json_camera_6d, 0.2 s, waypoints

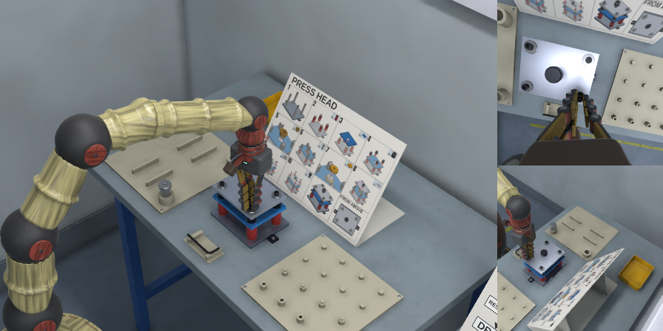R 8 92 1951, 1 76 65, 82 37 -44, 10. Base. Camera 1470, -1 -76 -65
{"arm": {"position": [0.008, 0.092, 1.951], "rotation": [0.575, -0.541, 0.614, 0.818, 0.368, -0.441], "gripper": 0.010}, "base": [0.000, 0.000, 0.000]}

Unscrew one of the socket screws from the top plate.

{"arm": {"position": [0.008, 0.093, 1.951], "rotation": [0.106, -0.645, 0.757, 0.994, 0.059, -0.089], "gripper": 0.007}, "base": [0.000, 0.000, 0.000]}
